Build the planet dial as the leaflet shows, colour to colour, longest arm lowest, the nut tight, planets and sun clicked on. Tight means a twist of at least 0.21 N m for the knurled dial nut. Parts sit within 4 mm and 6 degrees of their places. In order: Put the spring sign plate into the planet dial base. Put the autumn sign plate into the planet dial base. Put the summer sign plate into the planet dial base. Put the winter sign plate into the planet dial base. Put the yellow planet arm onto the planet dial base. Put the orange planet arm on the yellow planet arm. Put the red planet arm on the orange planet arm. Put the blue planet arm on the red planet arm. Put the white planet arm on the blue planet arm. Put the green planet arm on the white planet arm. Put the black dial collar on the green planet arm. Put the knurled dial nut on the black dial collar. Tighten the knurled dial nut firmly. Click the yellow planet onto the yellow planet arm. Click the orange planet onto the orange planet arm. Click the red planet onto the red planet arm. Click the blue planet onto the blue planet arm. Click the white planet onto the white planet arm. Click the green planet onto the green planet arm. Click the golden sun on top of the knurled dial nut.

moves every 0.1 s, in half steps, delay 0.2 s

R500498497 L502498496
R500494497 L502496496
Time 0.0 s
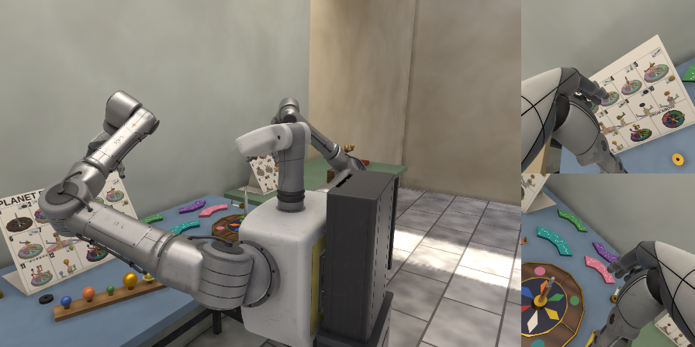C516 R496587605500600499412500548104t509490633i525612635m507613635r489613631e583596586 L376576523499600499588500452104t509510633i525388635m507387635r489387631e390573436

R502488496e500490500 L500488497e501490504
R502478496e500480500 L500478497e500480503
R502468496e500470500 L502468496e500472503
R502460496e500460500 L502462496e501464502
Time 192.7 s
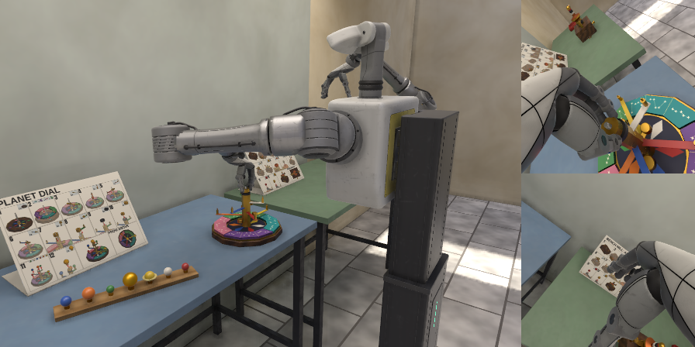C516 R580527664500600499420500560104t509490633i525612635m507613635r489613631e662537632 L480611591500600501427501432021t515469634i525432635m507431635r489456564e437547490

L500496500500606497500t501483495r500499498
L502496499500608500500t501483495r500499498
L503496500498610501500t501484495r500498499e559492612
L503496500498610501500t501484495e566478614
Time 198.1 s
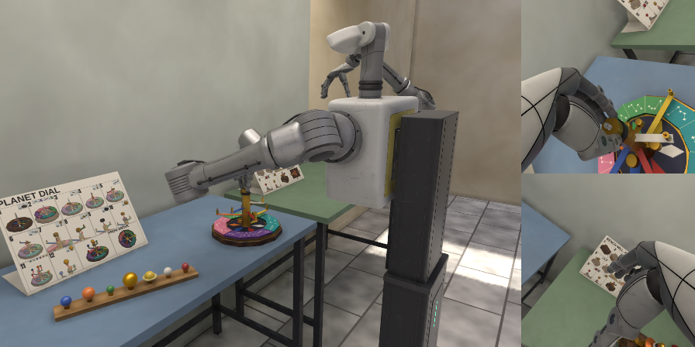C516 R580527663500600499420500560104t509490633i525612635m507613635r489613631e662537632 L480611591498600501517501401021t516468634i525432635m507430635r489456568e440570486

L499498498500602497500t501485496r500500497
L496498498500600497500t501485496m499508497r500499497
L496496498500600497500t501484495i499505499r500499497
L499496498500604497500t501485496r500499497
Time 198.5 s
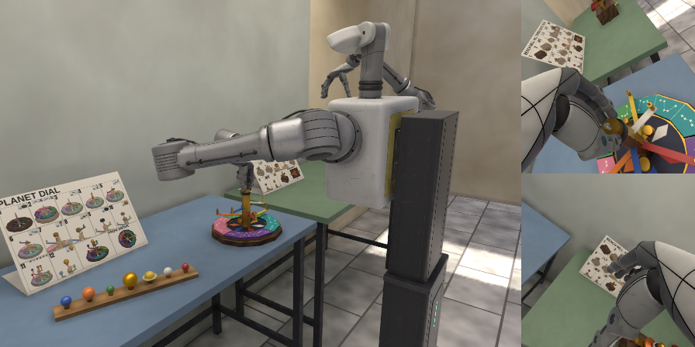C516 R580527664500600499420500560104t509490633i525612635m507613635r489613631e662537632 L480611591499600501443501418021t516468634i525432634m507430635r489456565e437553488

L500496500500608497500t501485496
L500496500500610497500t500485496r500499498
L501496502499610498500t500486496i499507498m500509497
L503496500498610501500t500486496r500498499
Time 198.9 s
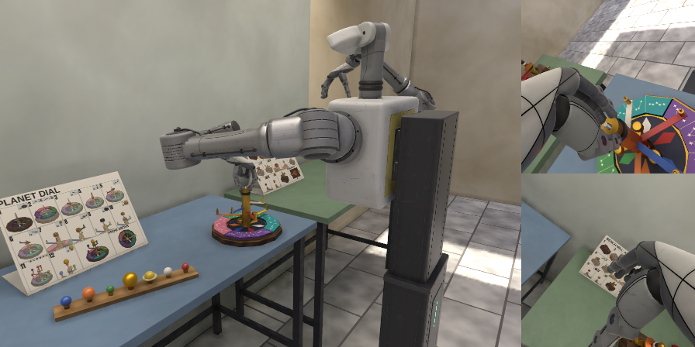C516 R579527664500600500420500560104t509490633i525612635m507613635r489613631e662536632 L480611590502600501402502481021t516467634i525431635m506430635r489455561e443554505

L504496499498610501500t500486496e566478604
L504498499498610501500t500486496e565444597
L504498499498610501500t500485496e567414590
L504496499498592501500t500491497i500503499m500505498e559416574
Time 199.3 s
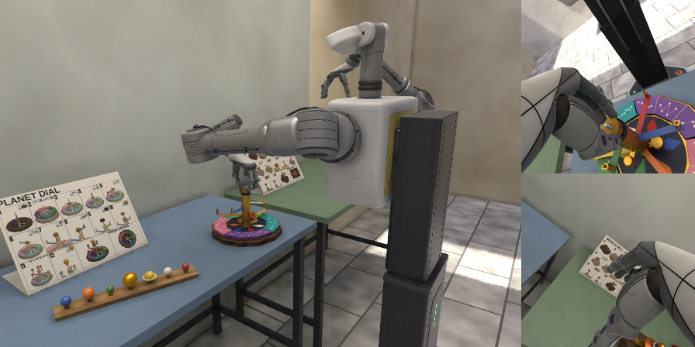C516 R580527664500600499420500560104t509490633i525612635m507613635r489613631e662537632 L480611590503600500418503558021t516468634i525432635m507430635r489453560e455549525

L504496499498552501500t500498500i500501500m500501500e541446546
Lt500501500i500499500m500499500
Lm500499500
Li499499500m500499500
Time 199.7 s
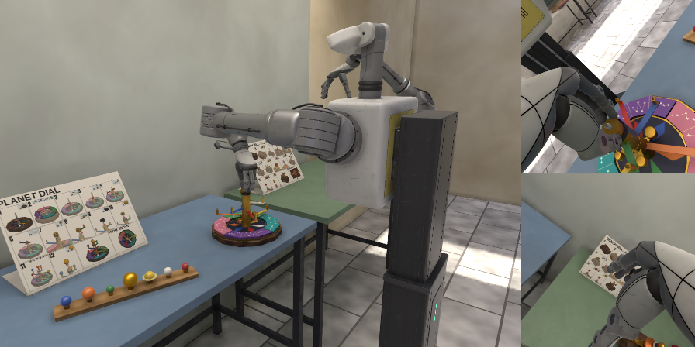C516 R580527664500600499420500560104t509490633i525612635m507613635r489613631e662536632 L480610590502600498458503591023t515469634i526431635m507429636r489453560e462537534

Lt500500499i500499500m500499500
Lt500503500i500495500m500496500
Lt499506500i500492500m500494500r500502504
Lt499507500r500501505
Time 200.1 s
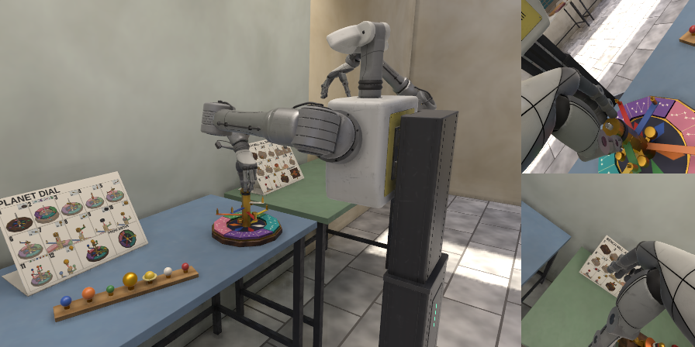C516 R580527664500600499420500560104t509490633i525612635m507613635r489613631e662536632 L480610590502600498459503591027t515471634i525429635m507427636r489453560e463536534

Lt499504500i500496500r500501506
Lt500501500r500501506
Lr500501505
Lr500502504
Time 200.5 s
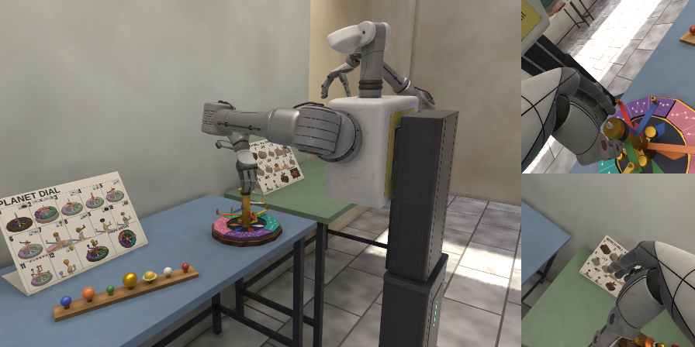C516 R580527664500600499420500560104t509490633i525612635m507613635r489613631e662536632 L481610590502600498459503591039t514477634i525422635m507422636r489455566e463536534

hold
hold
Lr500500501
Re502498499 Le499528498
Le496552495
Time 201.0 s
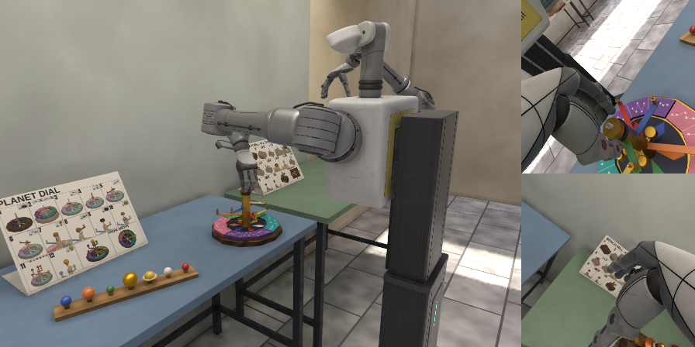C516 R580527664500600499420500560104t509490633i525612635m507613635r489613631e662536632 L480611590502600498459503591038t514476634i525422635m507422636r489457571e463536534

Le498556494
L499498496501486502500e495548491
L502500496501446502500
L502500496500410500500
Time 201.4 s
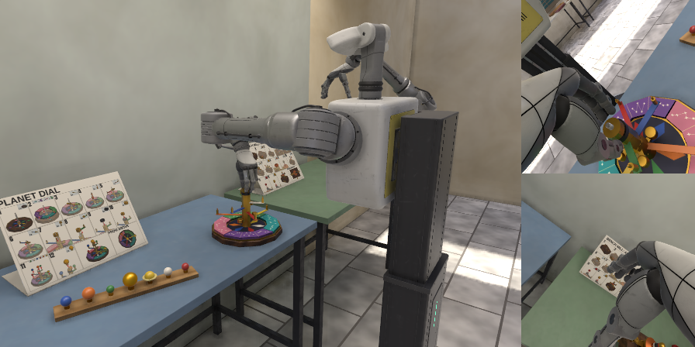C516 R580527664500600499420500560104t509490633i525612635m507613635r489613631e663536632 L480610590502600498458503591038t514476634i525422635m507422636r489457571e460547532

L501498494500396500500
L498498494502392499500e442510421
L499498496503390497500
L502496496503390497500e443502404
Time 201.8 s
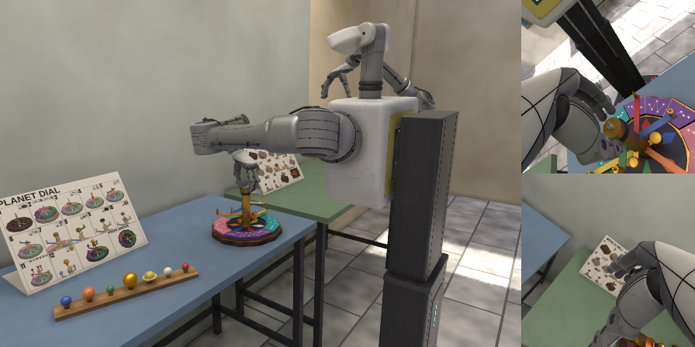C516 R580527664500600499420500560104t509490633i525612635m507613635r489613631e663536632 L481611590501600499412501547038t514476634i525422635m507422636r489457571e450550518

L503496495503392497500
L502496496503392497500
L499498496503398497500e468476420
L499498496504404499500
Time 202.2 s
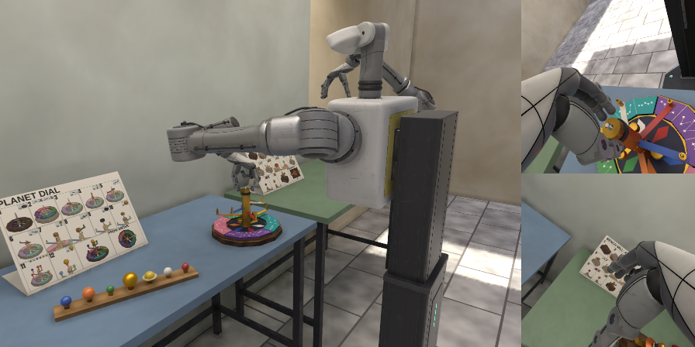C516 R580527664500600499420500560104t509490633i525612635m507613635r489613631e663536632 L481611591501600500405501469038t514476634i525422635m507422636r489457571e439549498

L503498495504408499500e485510445
L509498495504410499500e498582454
L506500498503406500500e511612473
L502500499503398500500
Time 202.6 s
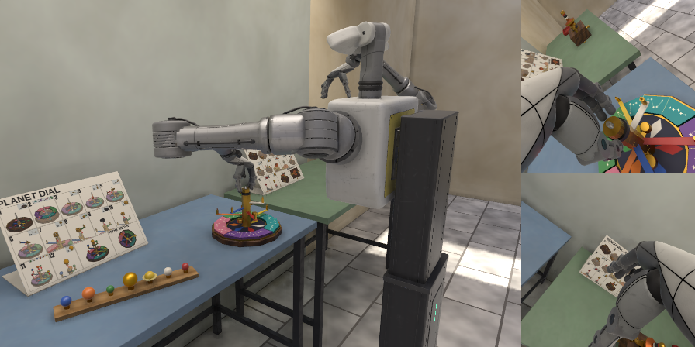C516 R580527664500600499420500560104t509490633i525612635m507613635r489613631e663536632 L480611591500600501456501410038t514476634i525422635m507422636r489457571e436552486

L502500499504394502500
L503498500503392503500
L503498500503390503500t500497500i500502500m500504499
L503498500501390504500t501494500i500506500m500508499
